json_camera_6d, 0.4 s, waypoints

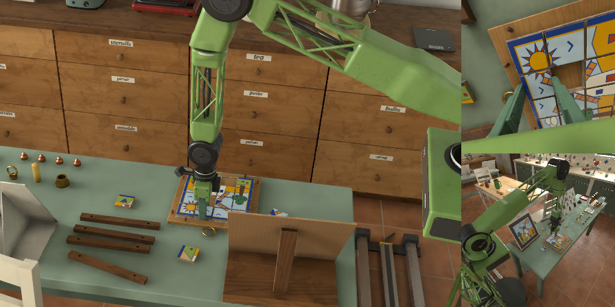R -80 174 1854, -4 81 59, 12 -58 80, 49. Base. Camera 1262, 5 -81 -59
{"arm": {"position": [-0.080, 0.174, 1.854], "rotation": [-0.991, -0.109, 0.074, 0.124, -0.583, 0.803], "gripper": 0.049}, "base": [0.000, 0.000, 0.000]}

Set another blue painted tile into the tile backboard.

{"arm": {"position": [-0.079, 0.177, 1.855], "rotation": [-0.992, -0.108, 0.073, 0.122, -0.584, 0.803], "gripper": 0.064}, "base": [0.000, 0.000, 0.000]}
